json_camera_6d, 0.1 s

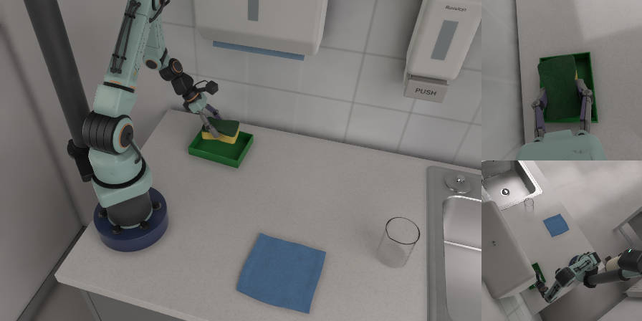R -63 -94 1190, 57 68 47, -22 68 -70, 48. Camera 839, 1 -72 -70
{"arm": {"position": [-0.063, -0.094, 1.190], "rotation": [0.794, -0.291, -0.534, -0.223, 0.678, -0.701], "gripper": 0.048}}

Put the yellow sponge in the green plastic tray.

{"arm": {"position": [-0.063, -0.088, 1.196], "rotation": [0.795, -0.292, -0.532, -0.221, 0.678, -0.701], "gripper": 0.046}}
